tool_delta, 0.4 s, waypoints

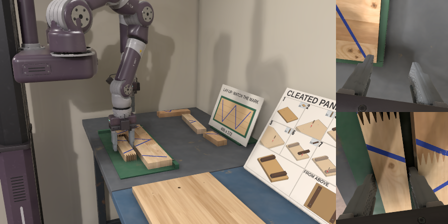R -170 455 1095, -1 100 0, 93 1 37, 53. L -173 375 1353, 0 100 0, -31 0 95, 58. Base. Camera 477, 0 28 96, 100 0 0

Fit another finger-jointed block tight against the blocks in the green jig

R500501497500500501504 L500500500500500500500 B500500500
